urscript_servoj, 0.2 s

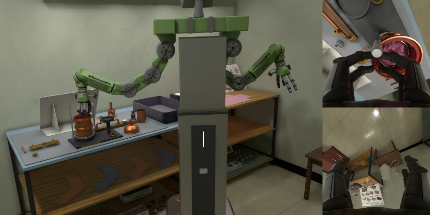R joints 87 -38 86 87 116 154 24, 104 -568 1069, 3 -34 -94, 100 8 0, 126, tips 18 -74 147, 18 74 147, -18 74 147, -18 -74 147. L joints 93 30 17 67 118 152 20, 57 726 946, 3 1 -100, -100 6 -3, 8, tips 18 13 130, 18 -11 131, -18 -12 131, -18 12 131. Torso joints 748. Base. Camera -1695 206 1454, 96 2 -26, 1 -100 -4
servoj([1.5139, -0.6642, 1.4956, 1.5224, 2.0185, 2.6841, 0.4174]) # right
rq_move(0) # right
set_thumb([0.018, -0.074, 0.147]) # right
set_index([0.018, 0.074, 0.147]) # right
set_middle([-0.018, 0.074, 0.147]) # right
set_ring([-0.018, -0.074, 0.147]) # right
servoj([1.6300, 0.5307, 0.2995, 1.1755, 2.0660, 2.6539, 0.3560]) # left
rq_move(239) # left
set_thumb([0.018, 0.013, 0.130]) # left
set_index([0.018, -0.011, 0.131]) # left
set_middle([-0.018, -0.012, 0.131]) # left
set_ring([-0.018, 0.012, 0.131]) # left
set_torso([0.748])
set_base([0.000, 0.000, 0.0000])

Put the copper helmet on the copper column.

servoj([1.6297, 0.5236, 0.3342, 1.1639, 2.0307, 2.6955, 0.3211]) # left
rq_move(220) # left
set_thumb([0.018, 0.018, 0.130]) # left
set_index([0.018, -0.018, 0.131]) # left
set_middle([-0.018, -0.019, 0.131]) # left
set_ring([-0.018, 0.018, 0.131]) # left
set_base([0.000, 0.000, -0.0001])
